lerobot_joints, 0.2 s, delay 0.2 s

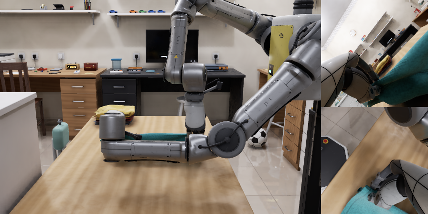R joints 118 8 -127 94 -54 35 172, 416 71 851, -3 -61 -79, 4 79 -61, 0, tips 17 44 134, 25 59 135, 7 60 135, -11 54 131. L joints 40 15 -5 51 -87 75 80, 718 53 851, 24 -59 -77, 4 80 -60, 1, tips 18 -45 133, 25 -61 135, 6 -62 135, -11 -56 132. Torso joints 694. Base. Camera 528 1154 1222, 2 -97 -24, -100 -2 0
{"right_j1.pos": 118.0, "right_j2.pos": 8.3, "right_j3.pos": -126.7, "right_j4.pos": 93.8, "right_j5.pos": -53.7, "right_j6.pos": 35.3, "right_j7.pos": 172.1, "right_grip.pos": 0, "right_thumb_x.pos": 17.4, "right_thumb_y.pos": 43.6, "right_thumb_z.pos": 133.8, "right_index_x.pos": 25.0, "right_index_y.pos": 59.1, "right_index_z.pos": 135.3, "right_middle_x.pos": 6.9, "right_middle_y.pos": 59.8, "right_middle_z.pos": 135.2, "right_ring_x.pos": -11.1, "right_ring_y.pos": 54.1, "right_ring_z.pos": 131.0, "left_j1.pos": 40.3, "left_j2.pos": 14.6, "left_j3.pos": -4.9, "left_j4.pos": 50.5, "left_j5.pos": -86.8, "left_j6.pos": 74.5, "left_j7.pos": 80.2, "left_grip.pos": 1, "left_thumb_x.pos": 17.7, "left_thumb_y.pos": -44.6, "left_thumb_z.pos": 132.8, "left_index_x.pos": 25.3, "left_index_y.pos": -61.2, "left_index_z.pos": 135.2, "left_middle_x.pos": 5.9, "left_middle_y.pos": -62.0, "left_middle_z.pos": 135.2, "left_ring_x.pos": -11.2, "left_ring_y.pos": -56.4, "left_ring_z.pos": 131.5, "t1.pos": 694.3, "forward.pos": 0.0, "left.pos": 0.0, "turn_left.pos": 0.0}

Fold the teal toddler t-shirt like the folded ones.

{"right_j1.pos": 116.0, "right_j2.pos": 3.2, "right_j3.pos": -126.9, "right_j4.pos": 87.6, "right_j5.pos": -51.9, "right_j6.pos": 38.4, "right_j7.pos": 171.5, "right_grip.pos": 0, "right_thumb_x.pos": 18.4, "right_thumb_y.pos": 56.4, "right_thumb_z.pos": 128.6, "right_index_x.pos": 23.5, "right_index_y.pos": 52.4, "right_index_z.pos": 132.4, "right_middle_x.pos": 6.3, "right_middle_y.pos": 56.0, "right_middle_z.pos": 133.2, "right_ring_x.pos": -11.0, "right_ring_y.pos": 54.2, "right_ring_z.pos": 131.3, "left_j1.pos": 40.0, "left_j2.pos": 14.9, "left_j3.pos": -3.2, "left_j4.pos": 44.6, "left_j5.pos": -83.6, "left_j6.pos": 76.6, "left_j7.pos": 73.8, "left_grip.pos": 0, "left_thumb_x.pos": 17.7, "left_thumb_y.pos": -54.3, "left_thumb_z.pos": 129.5, "left_index_x.pos": 23.8, "left_index_y.pos": -54.2, "left_index_z.pos": 132.9, "left_middle_x.pos": 5.8, "left_middle_y.pos": -57.8, "left_middle_z.pos": 133.2, "left_ring_x.pos": -11.2, "left_ring_y.pos": -56.3, "left_ring_z.pos": 131.3, "t1.pos": 694.3, "forward.pos": -0.1, "left.pos": 0.1, "turn_left.pos": 0.0}
